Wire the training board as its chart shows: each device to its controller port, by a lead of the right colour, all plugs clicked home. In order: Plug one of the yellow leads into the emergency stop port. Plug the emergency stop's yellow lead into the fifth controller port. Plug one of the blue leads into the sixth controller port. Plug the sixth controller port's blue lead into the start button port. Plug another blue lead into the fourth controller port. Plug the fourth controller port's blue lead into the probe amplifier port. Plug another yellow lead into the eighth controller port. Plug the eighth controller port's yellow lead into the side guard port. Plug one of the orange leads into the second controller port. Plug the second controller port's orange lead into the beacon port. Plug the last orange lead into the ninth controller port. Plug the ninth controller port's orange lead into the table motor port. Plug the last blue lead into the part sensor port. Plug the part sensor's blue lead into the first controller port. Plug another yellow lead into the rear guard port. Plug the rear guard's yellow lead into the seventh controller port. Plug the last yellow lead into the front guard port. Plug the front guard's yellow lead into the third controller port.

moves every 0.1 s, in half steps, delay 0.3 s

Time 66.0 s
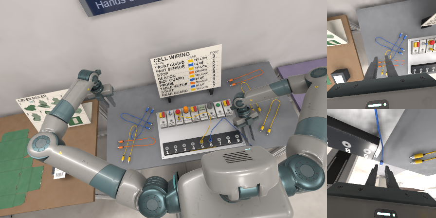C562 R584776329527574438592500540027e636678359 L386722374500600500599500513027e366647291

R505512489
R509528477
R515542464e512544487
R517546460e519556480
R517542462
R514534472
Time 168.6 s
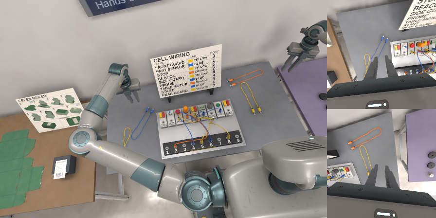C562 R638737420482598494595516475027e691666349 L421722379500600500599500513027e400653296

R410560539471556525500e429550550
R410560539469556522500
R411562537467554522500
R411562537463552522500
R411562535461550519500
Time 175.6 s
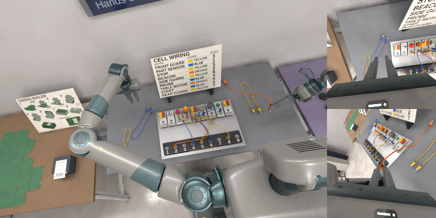C562 R601726354430570487549561562014e716678311 L421722379500600500599500513027e400653296

R467558508549456510500
R426556515549456510500e472540577
R396546509549458508500
R370534492547462508500
R360532472545464508500
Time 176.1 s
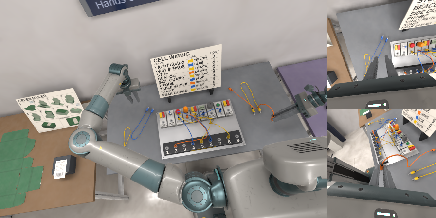C562 R603736345428568488519537591014e719678304 L422722379500600500599500513027e400653296

R372560456533474506500
R396594449522484505500
R429612455
R458608468504498502500
R482584484e477548507
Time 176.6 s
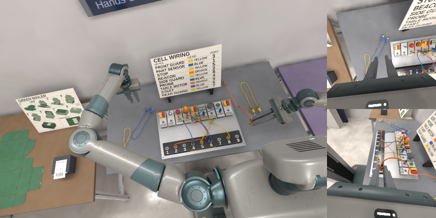C562 R577746344427568490490505599014e707691326 L421722379500600500599500513027e400653296

R493560493e485530504
R496534498
R498520498
hold
hold
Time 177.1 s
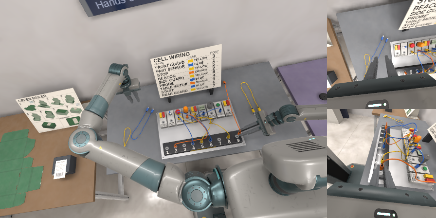C562 R567766338426567490487500599014e699705331 L421722379500600500599500513027e400653296

hold
hold
hold
hold
R500500500
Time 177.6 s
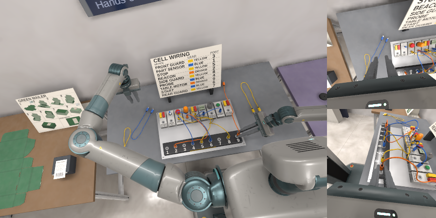C562 R567769338426567490487500599014e698707331 L421722379500600500599500513027e400654296

hold
hold
hold
hold
R500504500
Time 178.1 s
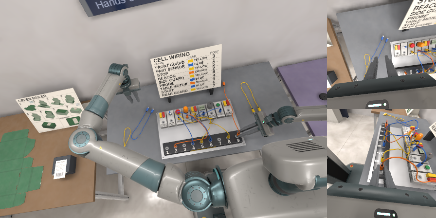C562 R566769338426567490487500599014e698707331 L421722379500600500599500513027e400654296

R502510500
R502514500
R502516498
R502518498
R500522498
R500528498
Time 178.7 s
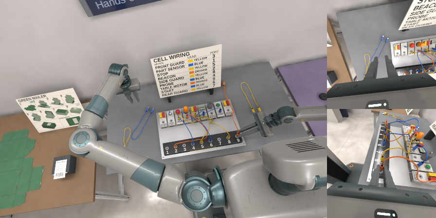C562 R567771338426567490487500599014e698708331 L421722379500600500599500513027e400654296

R500532498
R500528498
hold
hold
hold
